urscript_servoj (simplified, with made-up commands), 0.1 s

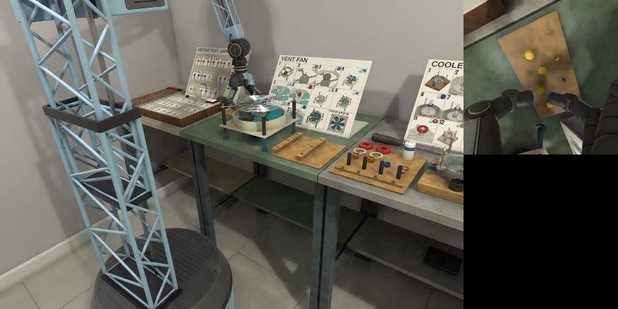R joints -13 78 -19 102 85 19 -47, 618 -41 837, -1 0 -100, 87 -50 -1, 23, tips 0 -24 158, 30 123 158, 0 22 160, -30 125 157. Torso joints 847. Camera -541 -924 1322, 68 58 -45, 61 -79 -8
servoj([-0.2261, 1.3643, -0.3336, 1.7717, 1.4862, 0.3255, -0.8119])
rq_move(217)
set_thumb([0.000, -0.024, 0.158])
set_index([0.030, 0.123, 0.158])
set_middle([0.000, 0.022, 0.160])
set_ring([-0.030, 0.125, 0.157])
set_torso([0.847])

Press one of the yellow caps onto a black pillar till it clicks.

servoj([-0.2147, 1.3899, -0.3202, 1.7472, 1.4991, 0.3133, -0.8252])
set_index([0.030, 0.125, 0.157])
set_ring([-0.030, 0.125, 0.158])
